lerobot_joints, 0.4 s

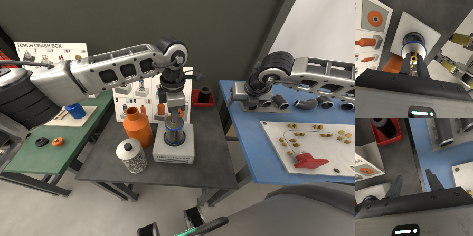R joints 83 85 -85 128 -115 79 68, 401 -373 200, 39 -17 -91, -39 -92 0, 61. L joints 89 -4 -85 78 -92 95 -14, 404 -101 212, 0 0 -100, -99 11 0, 17. Torso joints 405. Base. Head -17 47. Camera 117 -24 518, 65 -20 -73, -30 -95 0
{"right_j1.pos": 83.1, "right_j2.pos": 85.4, "right_j3.pos": -84.9, "right_j4.pos": 127.7, "right_j5.pos": -114.6, "right_j6.pos": 79.0, "right_j7.pos": 68.0, "right_grip.pos": 55, "left_j1.pos": 89.1, "left_j2.pos": -4.1, "left_j3.pos": -84.5, "left_j4.pos": 78.4, "left_j5.pos": -92.1, "left_j6.pos": 95.0, "left_j7.pos": -14.1, "left_grip.pos": 15, "t1.pos": 404.6, "forward.pos": 0.0, "left.pos": 0.0, "turn_left.pos": 0.0, "pan.pos": -17.4, "tilt.pos": 46.7}

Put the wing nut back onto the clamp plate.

{"right_j1.pos": 83.0, "right_j2.pos": 85.4, "right_j3.pos": -85.0, "right_j4.pos": 127.7, "right_j5.pos": -114.7, "right_j6.pos": 78.9, "right_j7.pos": 68.1, "right_grip.pos": 55, "left_j1.pos": 89.0, "left_j2.pos": -4.1, "left_j3.pos": -84.6, "left_j4.pos": 78.3, "left_j5.pos": -92.1, "left_j6.pos": 95.0, "left_j7.pos": -14.1, "left_grip.pos": 31, "t1.pos": 404.8, "forward.pos": 0.0, "left.pos": 0.0, "turn_left.pos": 0.0, "pan.pos": -17.4, "tilt.pos": 46.6}
